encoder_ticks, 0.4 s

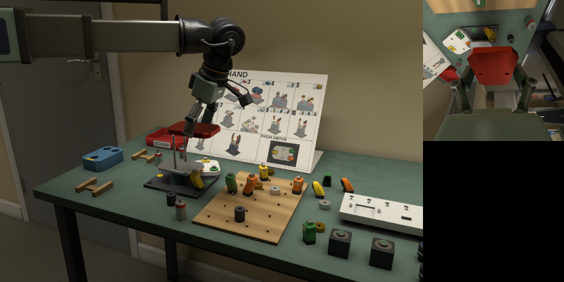R joints 46 87 88 148 14 -102 44, 529 -424 188, -1 34 -94, -100 -2 0, 78. Torso joints 706. Base. Camera -176 -850 456, 82 45 -35, 47 -88 -2
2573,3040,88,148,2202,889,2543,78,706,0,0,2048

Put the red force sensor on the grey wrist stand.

2502,3036,80,139,2218,909,2608,68,706,0,0,2048
